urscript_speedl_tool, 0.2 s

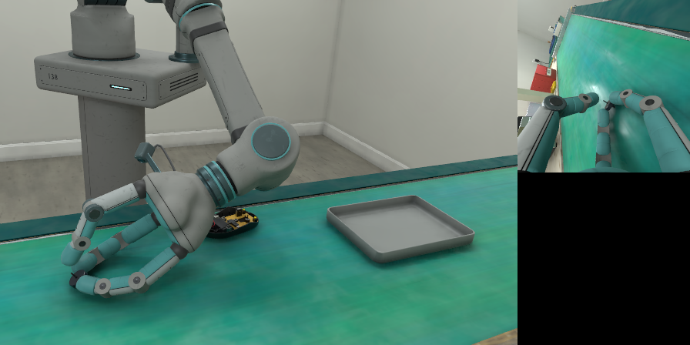R -192 359 507, -79 45 -40, 40 89 21, 23, tips 0 -20 178, 19 10 179, -19 10 179. Camera 388, 3 39 92, 100 -8 0

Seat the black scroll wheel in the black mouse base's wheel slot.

speedl(in_tool([0.000, 0.000, 0.000, 0.00, 0.00, 0.00]), a=5)
rq_move(226)
set_thumb([0.000, 0.000, 0.000])
set_index([0.000, 0.000, 0.000])
set_middle([0.000, 0.000, 0.000])
